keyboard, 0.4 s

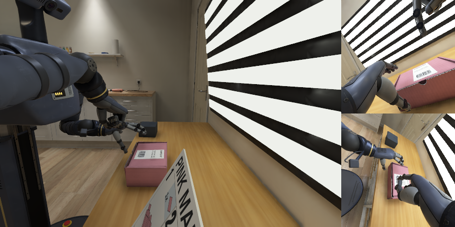R -193 183 484, -4 100 -8, 46 9 89, 0, tips 33 78 95, 29 110 122, 5 41 64, -10 38 58, -22 37 54. L -156 280 666, 72 70 -5, -69 70 -15, 96, tips 15 12 123, 21 -106 124, 4 -107 125, -12 -107 122, -28 -104 102. Base. Camera 376, 0 22 98, 100 -2 0

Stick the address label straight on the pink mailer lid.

B -46 0 -0.1
